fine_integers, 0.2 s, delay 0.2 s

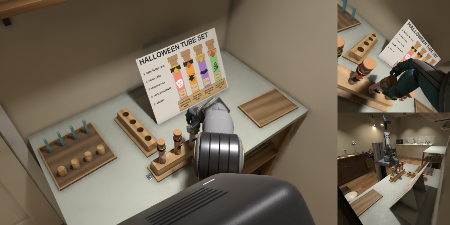R 413 -238 167, 1 0 -100, 97 -26 1, 36, tips 13 14 105, 21 63 105, 5 63 106. Base. Camera -71 211 960, 55 -39 -74, -57 -82 0
41307,-23839,16689,24888,19097,47,3587,1282,1443,10494,2056,6285,10530,549,6295,10583,0,0,0

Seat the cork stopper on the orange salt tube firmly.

41307,-23865,17277,24886,19095,48,4460,1289,1071,10491,2053,6697,10523,546,6765,10576,2,-8,1
